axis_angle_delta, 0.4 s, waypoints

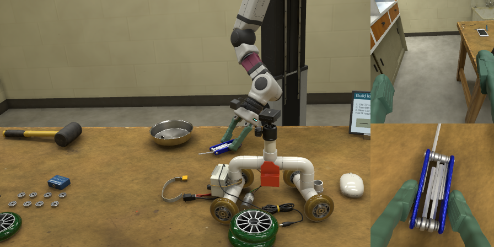R 170 -522 23, -11 -64 -76, -98 18 0, 36. L 436 475 348, 70 -68 -22, -64 -74 21, 100. Camera 1127 -1280 669, -77 48 -42, 56 82 -9

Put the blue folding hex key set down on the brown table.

right position: 0.0 0.0 -0.2; rotation: 0.32 -0.70 0.64 0.1; gripper: 0.0
left position: 0.0 0.0 0.0
